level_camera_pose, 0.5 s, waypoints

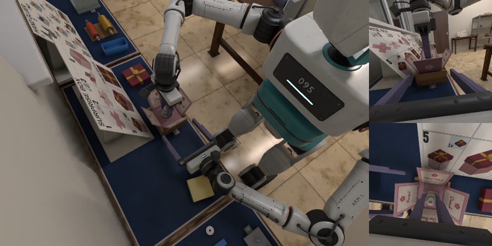R -31 726 416, 0 100 0, -55 0 84, 32. L 24 740 335, -54 20 81, 83 0 56, 128. Camera 806, 5 89 44, 100 -5 0
R492682354500600500445500584032 L506685334446520581583500556128

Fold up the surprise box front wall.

R492684354500600500445500584000 L502686338446520581583500556128
